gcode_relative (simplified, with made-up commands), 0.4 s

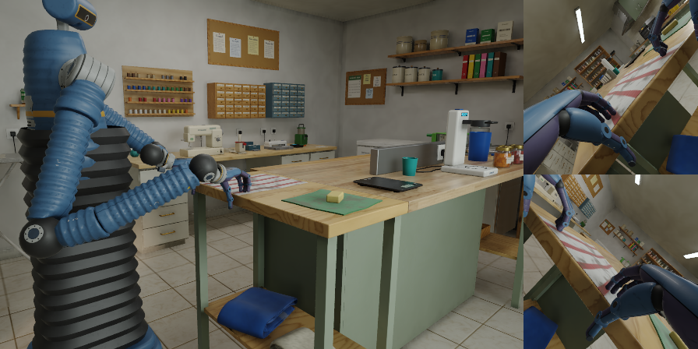R 403 -514 902, 47 17 -87, 81 30 50, 73, tips 15 -3 142, 22 85 142, 6 87 142, -11 87 137. L 405 -262 902, 47 -17 -87, -81 30 -50, 73, tips 15 3 142, 23 -85 142, 6 -86 142, -10 -87 137. Camera -319 -1562 1210, 62 77 -17, 78 -62 0

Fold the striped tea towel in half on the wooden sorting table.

T1 G91 G1 X-11.0 Y-34.3 Z0.1 A0.0 B0.0 C0.0 S69.6
T1 M100 (index) 0.2 -1.3 -0.1
T2 G91 G1 X-11.8 Y-32.7 Z0.7 A0.0 B0.0 C0.0 S71.6
T2 M100 (index) 0.0 -0.7 1.0
